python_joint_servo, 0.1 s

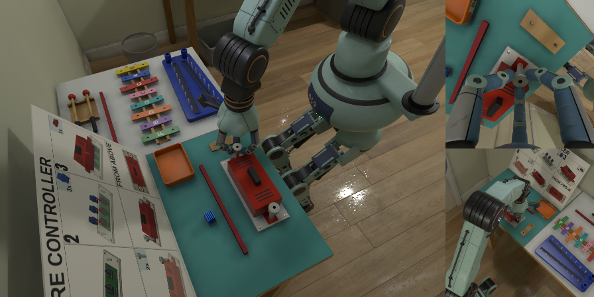R joints -23 19 106 -6 46 -166, 412 180 872, 0 0 -100, -98 -21 0, 19, tips 0 -17 146, 15 10 146, -16 9 147. Torso joints 184. Camera 573 555 1420, -19 -56 -81, -94 33 -1
arm.servo_j([-0.400, 0.327, 1.852, -0.099, 0.795, -2.890])
arm.gripper.move(0.019)
arm.move_thumb(0.000, -0.017, 0.146)
arm.move_index(0.015, 0.010, 0.146)
arm.move_middle(-0.016, 0.009, 0.147)
torso.move(0.184)

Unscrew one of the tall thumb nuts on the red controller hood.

arm.servo_j([-0.400, 0.324, 1.851, -0.099, 0.798, -2.889])
arm.gripper.move(0.021)
arm.move_thumb(0.000, -0.019, 0.146)
arm.move_index(0.018, 0.011, 0.146)
arm.move_middle(-0.018, 0.010, 0.147)
